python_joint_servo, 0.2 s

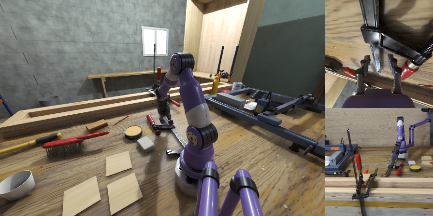R joints 43 25 118 20 15 -5, 202 -307 39, 2 -47 -88, 74 60 -30, 44. Camera 28 312 438, 27 -86 -43, -95 -30 0
arm.servo_j([0.753, 0.442, 2.057, 0.348, 0.268, -0.080])
arm.gripper.move(0.044)

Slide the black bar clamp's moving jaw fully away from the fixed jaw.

arm.servo_j([0.843, 0.420, 2.029, 0.237, 0.322, -0.117])
arm.gripper.move(0.047)
